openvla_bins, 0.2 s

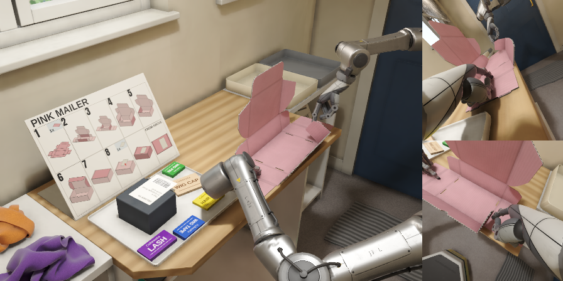R 429 -62 1463, 21 97 7, -80 13 59, 0, tips 27 86 102, 31 119 131, 5 43 70, -11 41 63. L 111 151 1299, 17 61 78, -40 76 -51, 0, tips 27 -85 101, 31 -118 131, 5 -43 69, -10 -40 63. Base. Camera 1591, 0 -85 -52

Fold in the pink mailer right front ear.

129 124 145 114 120 146 0 128 128 128 128 128 128 128 128 128 128 128 128 128 128 128 128 128 128 0 128 128 128 128 128 128 128 128 128 128 128 128 128 128 128
